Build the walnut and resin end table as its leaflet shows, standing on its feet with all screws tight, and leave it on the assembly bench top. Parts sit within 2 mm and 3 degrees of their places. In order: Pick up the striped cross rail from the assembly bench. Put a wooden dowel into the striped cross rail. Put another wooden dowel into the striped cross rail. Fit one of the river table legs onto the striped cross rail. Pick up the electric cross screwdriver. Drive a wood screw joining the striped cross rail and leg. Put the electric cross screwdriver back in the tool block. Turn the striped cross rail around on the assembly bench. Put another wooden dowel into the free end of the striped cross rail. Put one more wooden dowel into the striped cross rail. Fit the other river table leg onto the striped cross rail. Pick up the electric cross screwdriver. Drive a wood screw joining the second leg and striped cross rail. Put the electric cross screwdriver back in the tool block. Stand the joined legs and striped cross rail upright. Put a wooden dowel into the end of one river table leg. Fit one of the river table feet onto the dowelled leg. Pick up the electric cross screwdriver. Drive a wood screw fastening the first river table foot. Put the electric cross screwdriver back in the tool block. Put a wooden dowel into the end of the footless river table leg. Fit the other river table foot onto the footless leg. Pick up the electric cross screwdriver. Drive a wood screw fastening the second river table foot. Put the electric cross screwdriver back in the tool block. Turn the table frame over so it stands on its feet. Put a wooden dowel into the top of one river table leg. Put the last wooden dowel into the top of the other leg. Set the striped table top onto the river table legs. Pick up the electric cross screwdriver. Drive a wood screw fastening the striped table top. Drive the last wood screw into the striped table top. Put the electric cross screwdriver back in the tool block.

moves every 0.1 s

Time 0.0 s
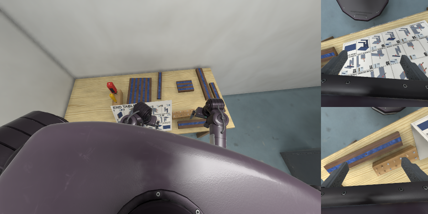C565 R566672308500600500403500525110e553622219 L481663297500600500403500525110e427614224

R500499499 L500500499
R495493502504495497500 L497497504507503498500
R487482508511486494500 L493493513517507495500
R480475511515480491500 L491491517523509492500
R477473512516479491500 L491490518524510491500
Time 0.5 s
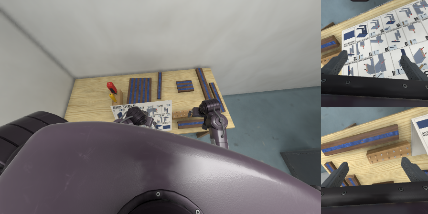C565 R560664312509598517400508504110e560621214 L478661303510596525406500535110e413608223

R477474512516479491500 L493488519525511491500e430460529
R476472514518478490500 L494487520527511491500e432453539
R475470516518476490500 L493487522528511491500e451455528
R476471514517477491500 L492486520527511492500
R478474510516480492500 L493486515524510492500
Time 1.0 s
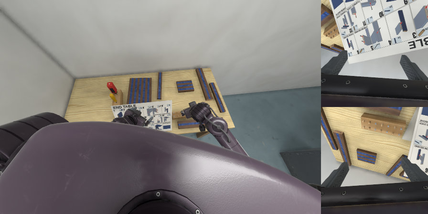C565 R547649319511585552410531469110e593613218 L474654314533571562415493553110e385586237

R479476508514482493500 L494487513523509493500
R479476509513482493500e541462542 L494488513522508493500
R479475509514482493500e531461543 L493488513521508493500
R480476509514482493500e522463541 L493488513521509493500
R478476508514481492500e511471537 L494486513523510492500
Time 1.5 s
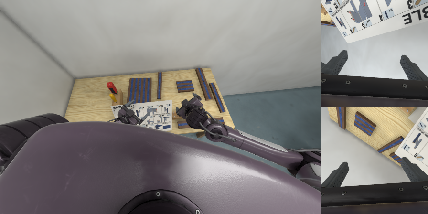C565 R535635325500567574430553452110e614591242 L471647321553536577423480561110e380578239

R474471509517477490500e503477534 L493482514528511491500
R472469508521473488500e502480527 L493478513532513490500
R477473505522472487500 L497476509533514489500
R485481501518473489500 L503476503530515489500
R495493494507475492500 L511479496521518491500
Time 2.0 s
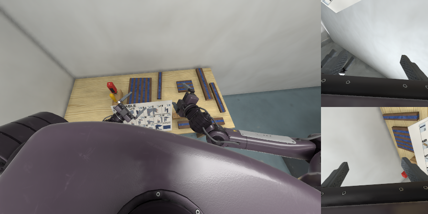C565 R524622328471542586470581450110e618579252 L470636326574482565434459563110e384586241

R503503489496478493500e523462482 L515481493513521493500
R511512484490478493500e520461481 L518481489509524494500
R520523477484474491500 L524478483508529495500
R530532471480472490500 L530474478507534496500
R538537466479471489500 L533472474507536496500
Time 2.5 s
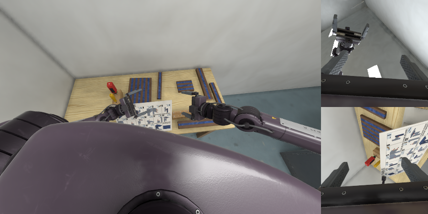C565 R533633317445566551513567427110e628561241 L482624318593466515470452582110e383586258

R540536466479472490500 L532475474508535495500e507500544
R538528470481475491500 L523480478507531496500e512503540
R533521475484478492500 L514483483506527497500e514501540
R532515477488479493500 L508486487508523499500e513493544
R538505477494478494500 L503490492516517506500e506477543
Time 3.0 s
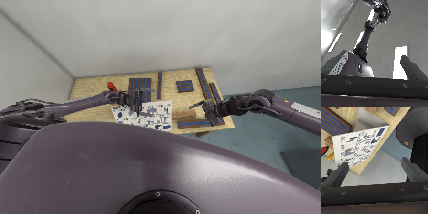C565 R552646302443582505555542428110e628555242 L491614309585463463510441580110e388585279

R545492480503478496500 L496496498524511513500e499464536
R547477486515480501500 L486502504530505517500e493457524
R544465491524483506500 L477507510533502519500
R539460494525486508500 L471509514533501519500
R533462497521488507500 L467510518533500518500
